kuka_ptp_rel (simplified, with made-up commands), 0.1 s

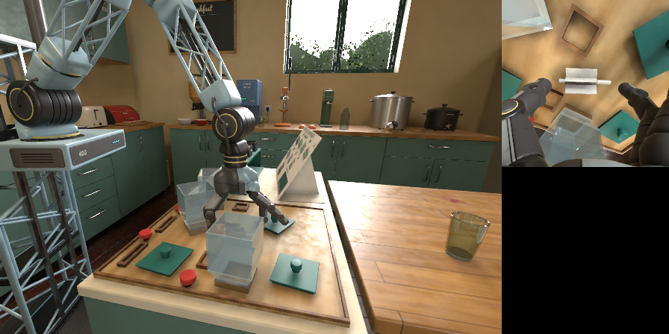R joints 19 42 -3 108 5 29 -38, 656 -232 63, 3 0 -100, 98 20 2, 108, tips 0 -67 176, 30 125 157, 0 65 178, -30 125 157. Torso joints 495. Base. Camera 651 -780 394, 7 96 -28, 100 -7 1

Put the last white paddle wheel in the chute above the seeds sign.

PTP_REL {A1 -0.02, A2 0.59, A3 0.06, A4 -0.13, A5 0.02, A6 -0.45, A7 0.04}
GRIP(108.8)
